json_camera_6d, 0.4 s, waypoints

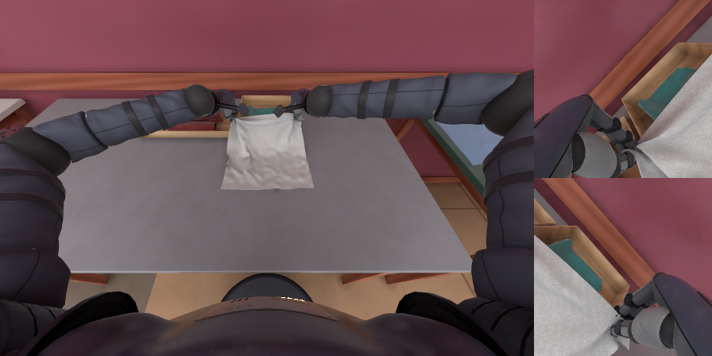R 105 -225 642, 5 27 96, -22 -94 27, 0, tips 16 43 126, 25 52 126, 8 52 127, -10 43 56, -22 41 51. L -127 -224 642, 0 28 96, -21 94 -27, 0, tips 15 -35 125, 24 -48 125, 8 -49 127, -10 -43 56, -22 -41 51. Base. Head 0 54. Camera 507, 0 -58 -81
{"right": {"position": [0.105, -0.225, 0.642], "rotation": [-0.975, 0.221, -0.009, -0.215, -0.938, 0.273], "gripper": 0.000, "thumb": [0.016, 0.043, 0.126], "index": [0.025, 0.052, 0.126], "middle": [0.008, 0.052, 0.127], "ring": [-0.010, 0.043, 0.056], "little": [-0.022, 0.041, 0.051]}, "left": {"position": [-0.127, -0.224, 0.642], "rotation": [0.979, 0.198, -0.056, -0.206, 0.940, -0.272], "gripper": 0.000, "thumb": [0.015, -0.035, 0.125], "index": [0.024, -0.048, 0.125], "middle": [0.008, -0.049, 0.127], "ring": [-0.010, -0.043, 0.056], "little": [-0.022, -0.041, 0.051]}, "base": [0.000, 0.000, 0.000], "head": [0.001, 0.948]}

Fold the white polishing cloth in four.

{"right": {"position": [0.105, -0.232, 0.647], "rotation": [-0.975, 0.221, -0.008, -0.215, -0.940, 0.265], "gripper": 0.000, "thumb": [0.017, 0.066, 0.117], "index": [0.022, 0.043, 0.122], "middle": [0.006, 0.041, 0.121], "ring": [-0.010, 0.043, 0.056], "little": [-0.021, 0.041, 0.051]}, "left": {"position": [-0.128, -0.232, 0.647], "rotation": [0.979, 0.198, -0.055, -0.205, 0.942, -0.267], "gripper": 0.000, "thumb": [0.017, -0.056, 0.117], "index": [0.021, -0.040, 0.121], "middle": [0.006, -0.038, 0.121], "ring": [-0.011, -0.042, 0.056], "little": [-0.021, -0.041, 0.052]}, "base": [0.000, 0.000, 0.000], "head": [0.001, 0.948]}
